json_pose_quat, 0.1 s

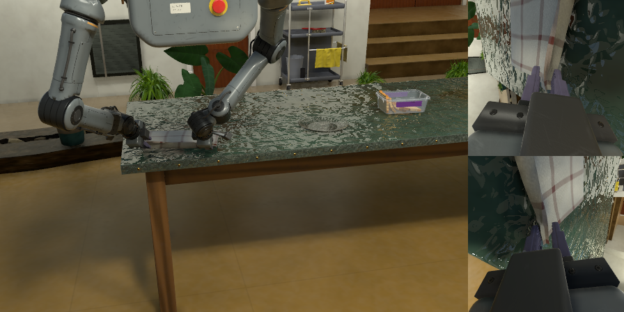R 349 -91 24, 72 -25 -64, 60 -22 77, 22. L 427 137 26, 67 -39 -63, -60 21 -77, 22. Base. Camera -1303 193 679, 90 -21 -39, -23 -97 -3
{"right": {"position": [0.349, -0.091, 0.024], "rotation": [0.344, 0.740, 0.523, 0.246], "gripper": 0.022}, "left": {"position": [0.427, 0.137, 0.026], "rotation": [0.190, -0.497, 0.754, -0.385], "gripper": 0.022}, "base": [0.000, 0.000, 0.000]}

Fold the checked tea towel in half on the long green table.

{"right": {"position": [0.334, -0.085, 0.039], "rotation": [0.337, 0.743, 0.525, 0.243]}, "left": {"position": [0.413, 0.142, 0.041], "rotation": [0.184, -0.500, 0.757, -0.378]}}
